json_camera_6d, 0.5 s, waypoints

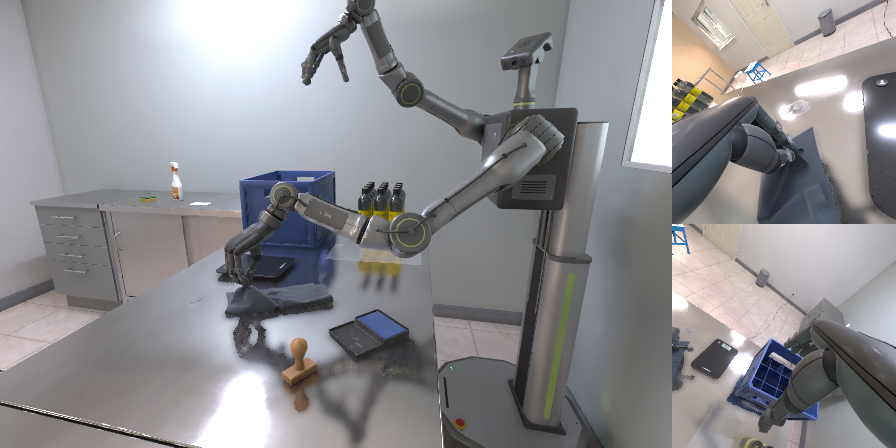R -34 -478 1085, 1 97 26, -97 -5 23, 114, tips 18 -13 147, 25 124 148, 5 125 149, -15 125 145, -33 123 122. L -247 147 894, -2 97 24, 92 -8 38, 0, tips 19 -47 148, 27 -61 150, 6 -58 149, -15 -57 145, -33 -60 130. Camera 426, -1 -97 -25
{"right": {"position": [-0.034, -0.478, 1.085], "rotation": [-0.238, 0.252, -0.938, -0.971, -0.047, 0.234], "gripper": 0.114, "thumb": [0.018, -0.013, 0.147], "index": [0.025, 0.124, 0.148], "middle": [0.005, 0.125, 0.149], "ring": [-0.015, 0.125, 0.145], "little": [-0.033, 0.123, 0.122]}, "left": {"position": [-0.247, 0.147, 0.894], "rotation": [-0.388, -0.229, 0.893, 0.921, -0.076, 0.381], "gripper": 0.000, "thumb": [0.019, -0.047, 0.148], "index": [0.027, -0.061, 0.150], "middle": [0.006, -0.058, 0.149], "ring": [-0.015, -0.057, 0.145], "little": [-0.033, -0.060, 0.130]}}

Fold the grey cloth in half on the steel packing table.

{"right": {"position": [-0.035, -0.478, 1.086], "rotation": [-0.238, 0.250, -0.938, -0.971, -0.048, 0.233], "gripper": 0.114, "thumb": [0.018, -0.013, 0.147], "index": [0.025, 0.124, 0.148], "middle": [0.005, 0.125, 0.149], "ring": [-0.015, 0.125, 0.145], "little": [-0.033, 0.123, 0.122]}, "left": {"position": [-0.266, 0.167, 0.908], "rotation": [-0.388, -0.229, 0.893, 0.921, -0.076, 0.381], "gripper": 0.001, "thumb": [0.023, -0.086, 0.128], "index": [0.022, -0.037, 0.139], "middle": [0.006, -0.048, 0.143], "ring": [-0.015, -0.058, 0.145], "little": [-0.033, -0.060, 0.130]}}
